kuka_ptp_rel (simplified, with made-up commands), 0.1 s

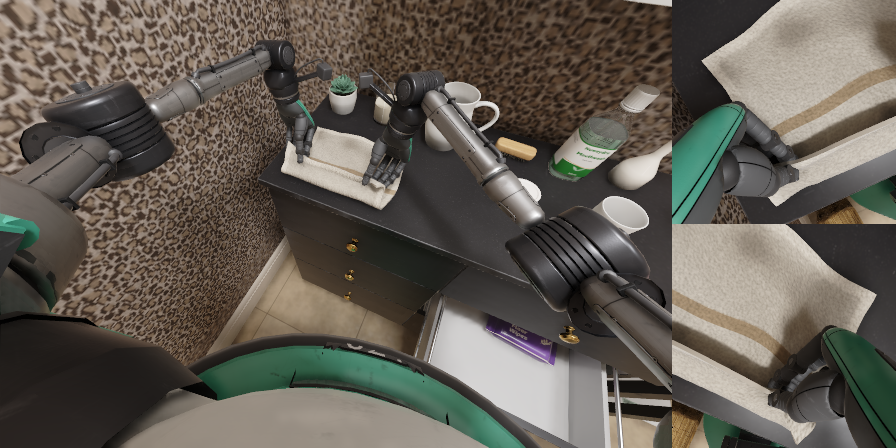R joints 57 2 -48 59 48 -94 61, 506 49 890, -59 35 -72, 72 -17 -67, 0, tips 16 37 126, 23 50 126, 5 51 126, -12 47 122, -28 49 109. L joints 74 30 -75 49 84 -86 13, 542 224 888, -68 -8 -73, -73 15 67, 0, tips 15 -39 126, 21 -50 126, 5 -50 127, -13 -47 122, -27 -49 109. Torso joints 310. Base. Head 14 55. Camera 96 17 1351, 50 14 -85, 24 -97 -1

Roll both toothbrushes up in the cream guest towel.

L: GRIP(0.4)
